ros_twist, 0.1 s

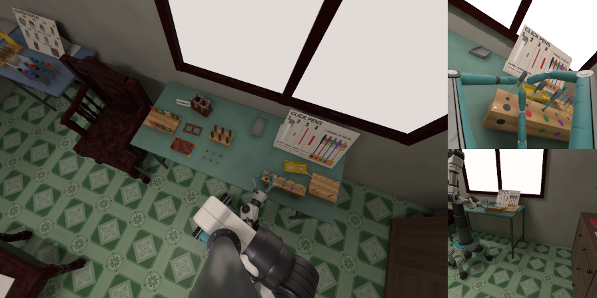R 430 -7 875, 99 15 -5, 15 -99 0, 23, tips 0 -17 168, 15 9 168, -17 9 168. Base. Head 39 69. Camera 13 31 2039, 28 23 -93, 63 -78 0

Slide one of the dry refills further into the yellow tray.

twist: {linear: {x: 0.000, y: 0.000, z: 0.000}, angular: {x: 0.00, y: 0.00, z: 0.00}}
gripper: {position: 0.022}
thumb: {thumb_x: 0.000, thumb_y: 0.000, thumb_z: 0.000}
index: {index_x: 0.000, index_y: 0.000, index_z: 0.000}
middle: {middle_x: 0.000, middle_y: 0.000, middle_z: 0.000}
cmd_vel: {linear: {x: 0.000, y: 0.000}, angular: {z: 0.00}}
head: {pan: 0.00, tilt: 0.00}
